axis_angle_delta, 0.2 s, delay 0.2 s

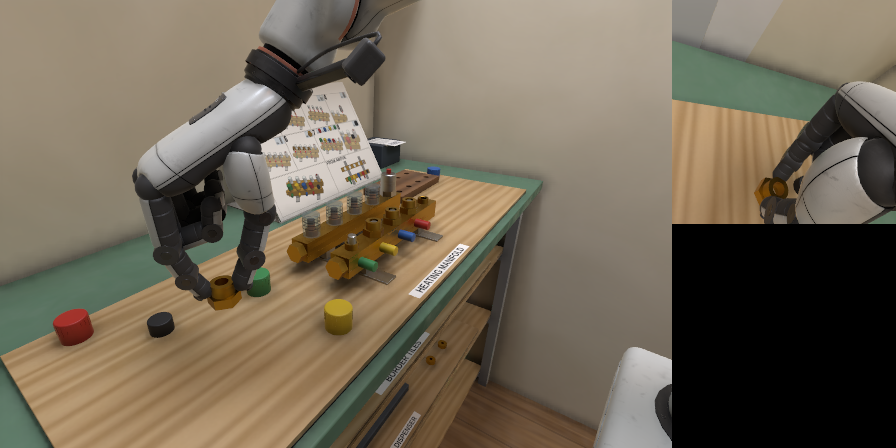R 519 347 119, 1 0 -100, 46 89 0, 7, tips 21 45 177, 22 84 178, 9 63 94, -14 59 84, -31 58 76. Base. Camera 209 499 321, 63 -66 -41, -73 -68 -2

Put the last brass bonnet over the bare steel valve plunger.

position: 0.5 -8.5 0.6; rotation: 0.00 0.03 1.00 24.8; gripper: 0.0; thumb: 0.2 1.9 -0.5; index: 0.3 -1.8 -0.6; middle: 0.0 0.0 -0.2; ring: 0.0 0.2 -0.3; little: 0.0 0.1 -0.3
